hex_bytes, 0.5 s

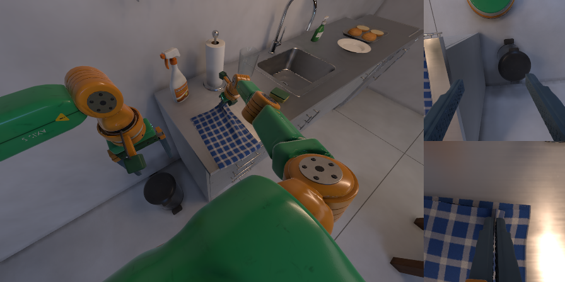R 50 518 546, -24 88 41, 87 1 49, 2. L -157 354 156, 0 100 0, -82 0 -57, 80. Head -35 57. Camera 1483, 0 84 54, 100 0 0

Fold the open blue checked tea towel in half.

80E8007E2800800801FFF7FC7FB7D1800800801000800800
